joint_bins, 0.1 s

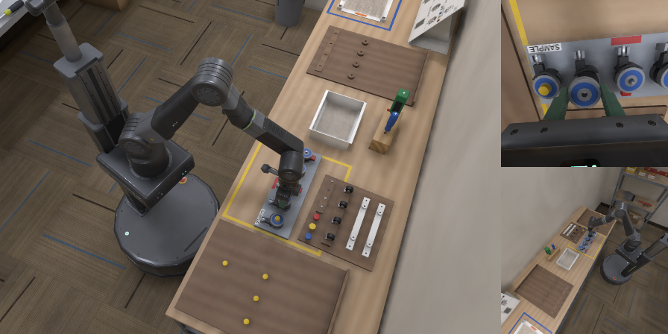R joints -29 48 81 0 51 13, 560 198 871, 0 -1 -100, -27 96 -1, 49. Torso joints 455. Base. Camera 865 -378 2189, -32 39 -86, 77 64 0

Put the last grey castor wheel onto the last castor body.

128 129 128 128 126 128 83 128 128 128 128
